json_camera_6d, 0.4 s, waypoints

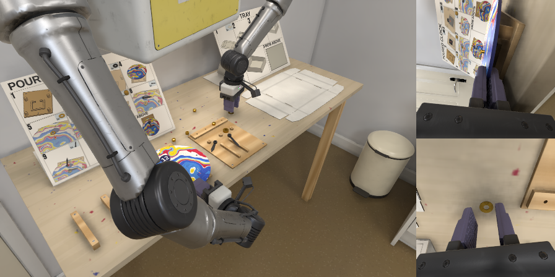R 88 -124 1102, -1 78 63, -53 53 -67, 30. L -30 129 789, -68 -47 56, -1 78 63, 4. Base. Camera 624, 1 -78 -63
{"right": {"position": [0.088, -0.124, 1.102], "rotation": [0.851, 0.340, -0.401, -0.525, 0.529, -0.666], "gripper": 0.030}, "left": {"position": [-0.030, 0.129, 0.789], "rotation": [0.730, -0.422, 0.538, -0.014, 0.777, 0.629], "gripper": 0.004}, "base": [0.000, 0.000, 0.000]}

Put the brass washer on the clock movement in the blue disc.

{"right": {"position": [0.087, -0.107, 1.112], "rotation": [0.851, 0.339, -0.401, -0.525, 0.530, -0.666], "gripper": 0.030}, "left": {"position": [-0.030, 0.129, 0.789], "rotation": [0.731, -0.424, 0.535, -0.012, 0.775, 0.631], "gripper": 0.000}, "base": [0.000, 0.000, 0.000]}
